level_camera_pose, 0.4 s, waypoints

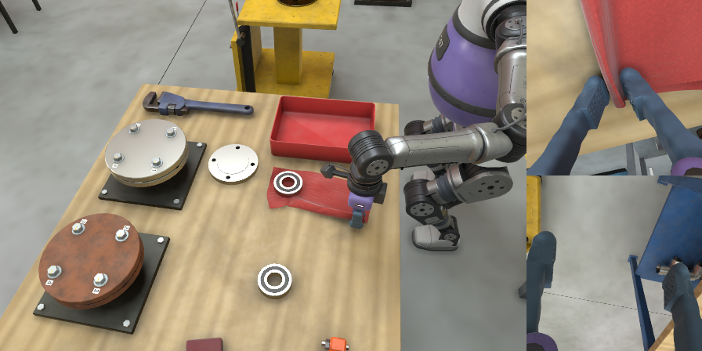R 260 608 1239, 0 100 0, -20 0 -98, 100. L 165 788 523, 0 100 0, 32 0 95, 13. Camera 809, -5 77 64, 100 6 0
R565652560500600500480500402100 L541697381500600500532500595013

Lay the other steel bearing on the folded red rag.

L538697368500600500532500595030
